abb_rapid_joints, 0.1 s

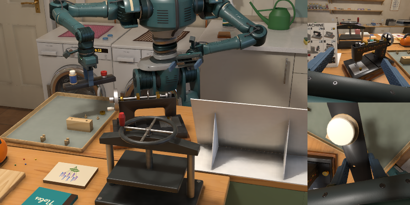R joints 62 99 -70 115 -89 81 -83, 316 -474 188, 0 0 -100, -99 -16 0, 44. L joints 65 27 -106 124 -35 -63 -95, 414 -73 229, 76 -64 -6, -64 -74 -21, 110. Torso joints 507. Base. Camera 2088 -742 888, -87 27 -42, 31 95 -3
T_ROB_R: MoveAbsJ [61.6,99.3,-69.8,114.9,-89.3,80.9,-82.8], vmax, fine, tool0;
T_ROB_R: g_MoveTo 43.8;
T_ROB_L: MoveAbsJ [64.8,27.1,-105.7,124.2,-34.7,-62.5,-94.7], vmax, fine, tool0;
T_ROB_L: g_MoveTo 109.7;
Set_torso [507.3];
Set_base [0.0,0.0,0.0];

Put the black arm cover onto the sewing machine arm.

T_ROB_R: MoveAbsJ [63.0,94.0,-66.0,116.3,-89.7,86.6,-74.5], vmax, fine, tool0;
T_ROB_R: g_MoveTo 33.8;
T_ROB_L: MoveAbsJ [64.7,27.1,-105.8,124.2,-34.8,-62.5,-94.7], vmax, fine, tool0;
